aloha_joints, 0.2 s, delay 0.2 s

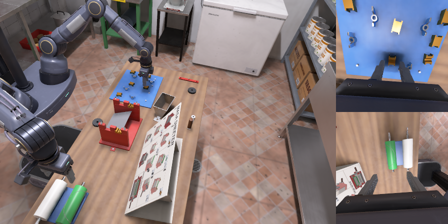R joints 16 32 -4 60 -17 82 -109, 530 -440 233, 0 0 -100, -100 -3 0, 75. L joints 7 46 -8 77 -17 55 2, 556 316 52, -1 -1 -100, -8 100 -1, 37. Torso joints 505. Base. Camera 908 -680 933, -13 67 -73, 96 27 8
[0.116, 0.804, -0.136, 1.342, -0.295, 0.955, 0.034, 0.34, 0.275, 0.556, -0.074, 1.041, -0.292, 1.426, -1.910, 0.68, 0.505, 0.000, 0.000, 0.000]

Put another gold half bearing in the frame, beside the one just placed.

[0.141, 0.868, -0.142, 1.345, -0.299, 0.879, 0.032, 0.34, 0.275, 0.556, -0.074, 1.042, -0.292, 1.427, -1.910, 0.68, 0.505, 0.000, 0.000, 0.000]
